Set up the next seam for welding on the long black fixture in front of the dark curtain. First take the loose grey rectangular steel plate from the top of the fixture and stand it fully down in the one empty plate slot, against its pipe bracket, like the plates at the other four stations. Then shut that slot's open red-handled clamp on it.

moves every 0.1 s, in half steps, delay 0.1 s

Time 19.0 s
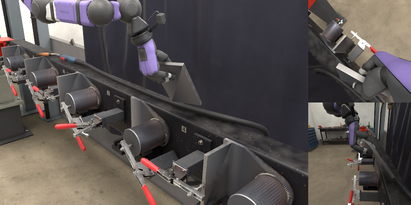C523 R510568470571554545474579445007t514535622i521557622m510559625r488559620l473573608e412519498

R440528450503482505500
R448536470503474505500
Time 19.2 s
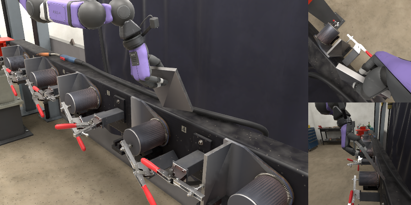C523 R505570465568556547474579444007t514536622i521556622m510559625r488559620l473573608e411518496

R464530496504468503500
R476518515503464501500
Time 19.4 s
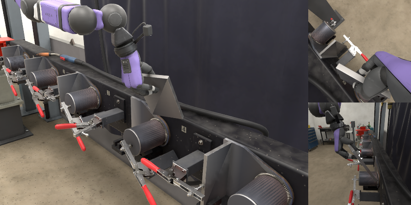C523 R498576462560558555478578441007t514536622i521557622m510559625r488559620l473573608e408517492

R485508524504462500500
R488506529504460500500
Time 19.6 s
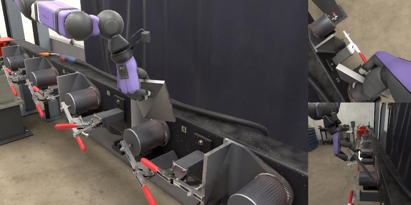C523 R495579465552558562486578439007t513536622i521557622m510559625r488559620l473573608e409515491

R487506532503462501500
R485506535503462501500
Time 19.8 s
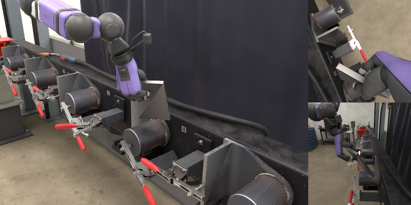C523 R493580469542558570495578438007t513536622i521557622m510559625r488559621l473573608e410513491

R486506539504460500500
R487506540504460500500
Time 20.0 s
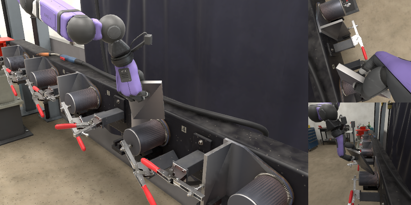C523 R491582473532559575503578437007t513536622i521557622m510559625r488559620l473573608e411512491

R487508545503460501500
R487510548503462501500
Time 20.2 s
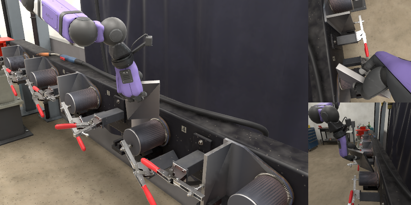C523 R489584478520559579512578439007t513536622i521557622m510559625r488559620l473573608e412511491

R486514550503462501500
R485518553503462501500
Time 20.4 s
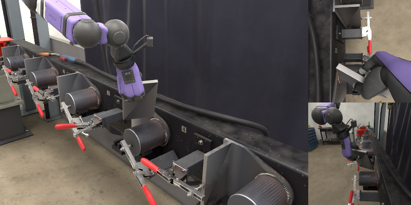C523 R487586484509559580521578441007t513536622i521557622m510559625r488559620l473573608e413512493

R484528560503462501500
R481542562503464501500
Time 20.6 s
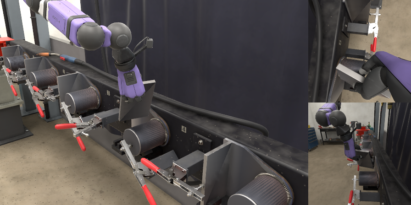C523 R486588488500559581527578443007t513536622i521557622m510559625r488559621l473573608e414512494

R479554563501468502500
R480562560500472500500
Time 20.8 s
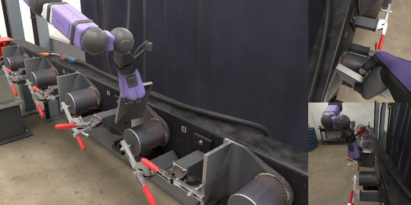C523 R483593495489559580535577447007t513536622i521557622m510559625r488559621l473573608e414515497

R485568553499478498500
R489570544498484496500
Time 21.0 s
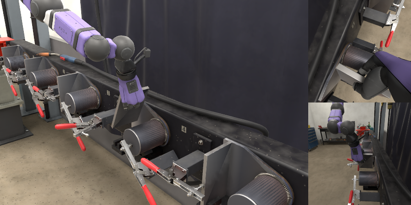C523 R480601502481560577541577450007t513536622i521557622m510559625r488559621l473573608e413521502

R496554527499490498500
R500536513499496498500
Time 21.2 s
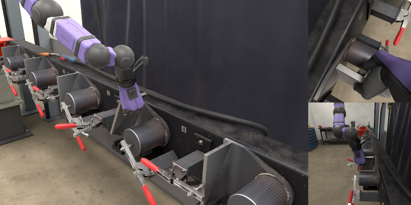C523 R478609507477562575545575452007t513536622i521557622m510559625r488559621l473573608e411526507

R504512500
hold
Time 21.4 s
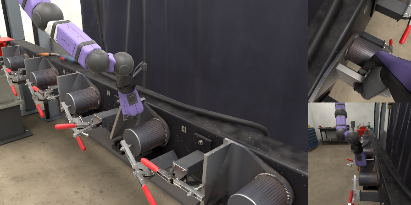C523 R478615509476563574547574452007t513536622i521556622m510559625r488560621l473573608e410528509

hold
hold
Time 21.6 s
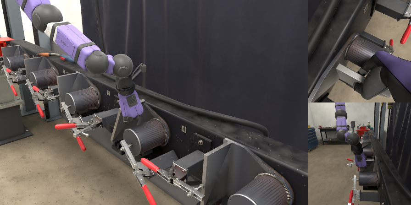C523 R478616509477563574547574452007t513536622i521557622m510559625r488560621l473573608e410529510

R508496503498500505500
R512504510496500505500
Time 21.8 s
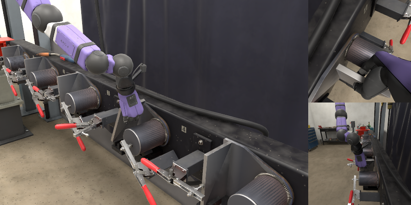C523 R478616509477563574547574452007t513536622i521557622m510559625r488560621l473573608e410529510

R512508514496500505500
R506510508497502504500
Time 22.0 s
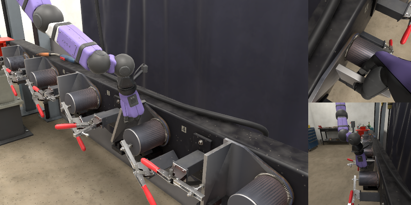C523 R479618511476565572547573450007t513536622i521557622m510559625r488560621l473573608e410531512

R504510503496502502500
R499510503497500499500
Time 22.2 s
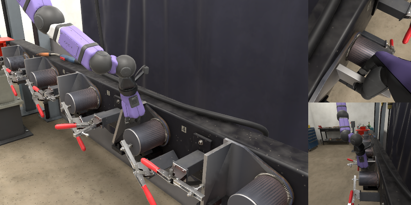C523 R479619512476566571546572448007t513536622i521557622m510559625r488560621l473573608e410531513

R494506510495500496500
R484506517493500495500
